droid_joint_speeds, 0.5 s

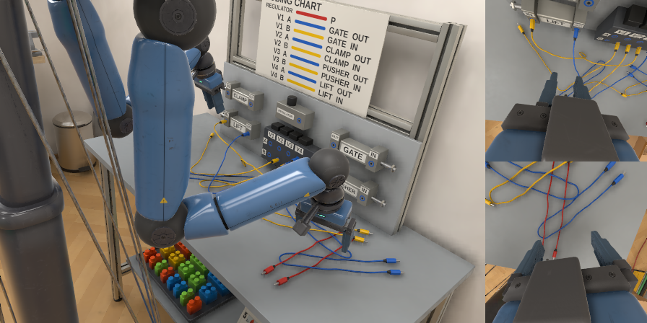R joints 27 -9 124 15 -100 -43, 402 -319 129, 32 12 -94, 35 -94 0, 94. L joints 7 9 120 2 -108 -6, 523 260 217, 36 0 -93, 0 -100 0, 35. Torso joints 763. Base. Camera -240 -741 702, 59 65 -48, 77 -64 8

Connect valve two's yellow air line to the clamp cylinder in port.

[0.00, 0.00, -0.01, 0.00, 0.00, 0.00, 0.00, 0.44, -0.28, 0.24, 0.15, 0.00, -0.33, 0.63, 0.000, 0.000, 0.000, 0.000]
